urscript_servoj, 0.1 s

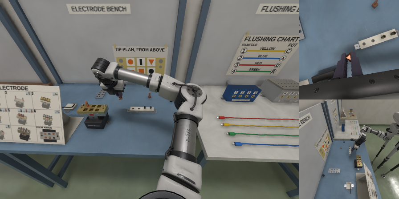R joints 10 101 -79 99 -104 96 81, 717 338 160, 43 5 -90, 12 -99 0, 10. Torso joints 606. Base. Camera 253 23 549, 75 21 -63, 27 -96 0
servoj([0.1774, 1.7558, -1.3819, 1.7354, -1.8078, 1.6694, 1.4182])
rq_move(231)
set_torso([0.606])
set_base([0.000, 0.000, 0.0000])

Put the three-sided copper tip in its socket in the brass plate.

servoj([0.0479, 1.8204, -1.3866, 1.6791, -1.7566, 1.7627, 1.6151])
rq_move(255)
